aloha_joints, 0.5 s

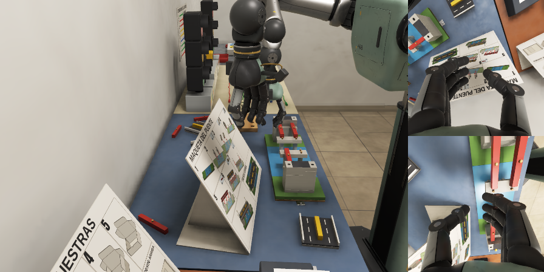R joints 106 17 -111 112 -68 10 12, 431 -40 157, -4 1 -100, -99 13 5, 23, tips 0 -21 145, 23 20 146, 0 20 147, -23 20 146. L joints 133 38 -134 90 -76 32 3, 570 328 324, 0 0 -100, 64 77 0, 26, tips 0 23 145, 23 -21 147, 0 -21 147, -23 -21 147. Torso joints 719. Base. Camera 678 1082 636, -1 -90 -43, -100 2 -3
[2.327, 0.669, -2.342, 1.567, -1.330, 0.567, 0.044, 0.21, 0.000, 0.023, 0.145, 0.023, -0.021, 0.147, 0.000, -0.021, 0.147, -0.023, -0.021, 0.147, 1.842, 0.298, -1.943, 1.963, -1.192, 0.171, 0.205, 0.19, 0.000, -0.021, 0.145, 0.023, 0.020, 0.146, 0.000, 0.020, 0.147, -0.023, 0.020, 0.146, 0.719, 0.000, 0.000, 0.000]

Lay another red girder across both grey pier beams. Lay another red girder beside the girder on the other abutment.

[2.228, 0.517, -2.368, 1.300, -1.312, 0.648, -0.056, 0.21, 0.000, 0.023, 0.145, 0.023, -0.022, 0.146, 0.000, -0.021, 0.147, -0.023, -0.022, 0.146, 1.883, 0.477, -2.025, 1.985, -1.185, 0.142, 0.064, 0.18, 0.000, -0.021, 0.145, 0.023, 0.020, 0.146, 0.000, 0.020, 0.147, -0.023, 0.020, 0.146, 0.720, 0.000, 0.000, 0.000]
